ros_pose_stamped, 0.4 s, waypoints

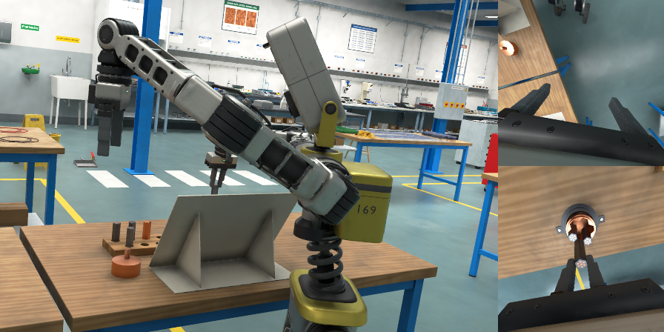R 277 -721 176, 11 -18 -98, 88 48 1, 22. L 503 234 448, 0 0 -100, 0 100 0, 110. Base. Camera 302 1314 637, -7 -98 -18, -99 5 12
right_pose: {position: {x: 0.2768, y: -0.7212, z: 0.1762}, orientation: {x: 0.510, y: 0.854, z: -0.049, w: 0.092}}
right_gripper: {position: 0.0217}
left_pose: {position: {x: 0.5026, y: 0.2339, z: 0.4479}, orientation: {x: 0.000, y: 1.000, z: 0.001, w: 0.001}}
left_gripper: {position: 0.1100}
base: {forward: 0.0000, left: 0.0000, turn_left: 0.000}

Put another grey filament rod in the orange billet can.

right_pose: {position: {x: 0.2762, y: -0.7209, z: 0.1413}, orientation: {x: 0.510, y: 0.854, z: -0.047, w: 0.095}}
right_gripper: {position: 0.0000}
left_pose: {position: {x: 0.5025, y: 0.2342, z: 0.4478}, orientation: {x: 0.000, y: 1.000, z: 0.000, w: 0.001}}
